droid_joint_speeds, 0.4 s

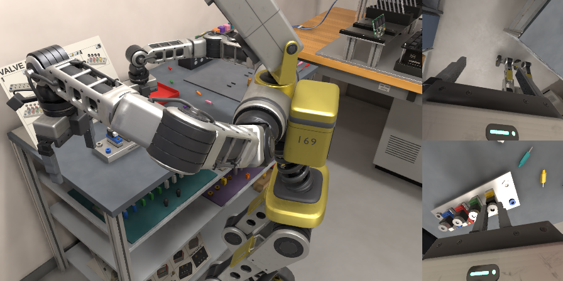R joints 84 32 -83 81 -96 93 85, 518 -160 96, 1 0 -100, -60 -80 -1, 21. L joints -14 125 28 95 124 -97 20, 385 383 317, 0 0 -100, 0 -100 0, 110. Torso joints 381. Base. Camera -65 878 805, 24 -77 -59, -95 -30 1

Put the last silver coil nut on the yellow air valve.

[-0.01, -0.01, 0.01, 0.00, -0.02, 0.02, 2.22, 0.88, 0.00, -0.01, 0.00, 0.01, -0.01, 0.01, 0.00, 0.00, 0.003, 0.000, 0.000, 0.000]
